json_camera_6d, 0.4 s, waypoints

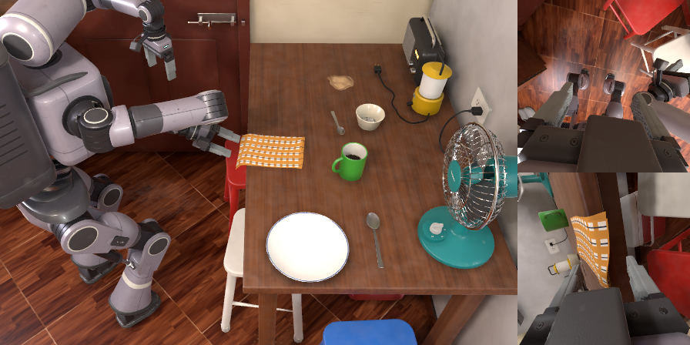R -91 -90 1632, 90 36 25, -42 58 70, 70. L -318 -340 1595, 0 67 74, 70 53 -47, 94. Camera 1166, 0 -67 -75
{"right": {"position": [-0.091, -0.090, 1.632], "rotation": [-0.108, 0.736, -0.668, -0.418, 0.576, 0.702], "gripper": 0.070}, "left": {"position": [-0.318, -0.340, 1.595], "rotation": [0.711, -0.524, 0.469, 0.703, 0.529, -0.475], "gripper": 0.094}}

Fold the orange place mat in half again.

{"right": {"position": [-0.054, -0.086, 1.629], "rotation": [-0.112, 0.735, -0.668, -0.419, 0.575, 0.703], "gripper": 0.038}, "left": {"position": [-0.318, -0.340, 1.595], "rotation": [0.711, -0.523, 0.470, 0.703, 0.529, -0.475], "gripper": 0.094}}
